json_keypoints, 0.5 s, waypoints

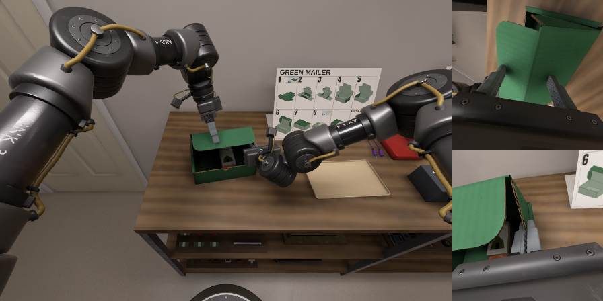R 603 -94 112, 86 19 -48, 23 -97 2, 2. L 591 39 185, -31 -23 -92, 93 12 -35, 76. Base. Head 0 49. Camera 128 0 627, 66 0 -75, 0 -100 0
{"right": {"points": [500.0, -117.2, 170.0, 600.1, -83.6, 112.0, 605.1, -105.0, 112.3]}, "left": {"points": [628.4, 66.6, 295.3, 635.5, 44.7, 168.2, 546.7, 32.8, 201.2]}, "base": [0.0, 0.0, 0.000], "head": [0.002, 0.849]}

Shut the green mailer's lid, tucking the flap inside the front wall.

{"right": {"points": [499.7, -117.8, 170.3, 595.6, -68.0, 111.7, 608.1, -120.5, 112.3]}, "left": {"points": [628.7, 66.5, 295.0, 635.9, 44.7, 167.9, 547.1, 32.8, 200.7]}}
